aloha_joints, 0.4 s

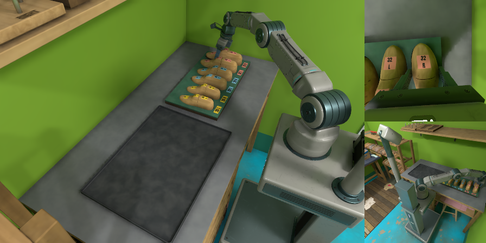R joints 48 73 2 36 9 63 -51, 591 -534 46, 22 0 -97, -1 -100 0, 69. Torso joints 517. Base. Camera 202 727 802, 31 -63 -71, -90 -44 0
[0.845, 1.275, 0.027, 0.625, 0.157, 1.092, -0.895, 0.63, 0.517, 0.000, 0.000, 0.000]

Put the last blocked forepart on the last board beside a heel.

[0.845, 1.291, 0.028, 0.625, 0.156, 1.077, -0.898, 0.58, 0.517, 0.000, 0.000, 0.000]
